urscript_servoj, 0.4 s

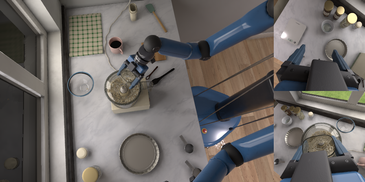R joints -3 31 96 21 -86 -24, 708 -103 335, 59 39 -71, 55 -84 0, 81. L joints 22 34 100 0 -109 0, 619 434 334, 39 16 -91, 37 -93 0, 94. Torso joints 819. Camera 700 232 1264, -4 -28 -96, -99 14 0
servoj([-0.0521, 0.5447, 1.6693, 0.3640, -1.5032, -0.4146]) # right
rq_move(35) # right
servoj([0.3861, 0.5934, 1.7464, 0.0028, -1.9055, -0.0001]) # left
rq_move(0) # left
set_torso([0.819])

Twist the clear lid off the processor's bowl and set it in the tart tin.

servoj([0.0226, 0.6187, 1.5382, 0.5663, -1.5750, -0.6834]) # right
rq_move(62) # right
servoj([0.3855, 0.5929, 1.7486, 0.0022, -1.9070, 0.0001]) # left
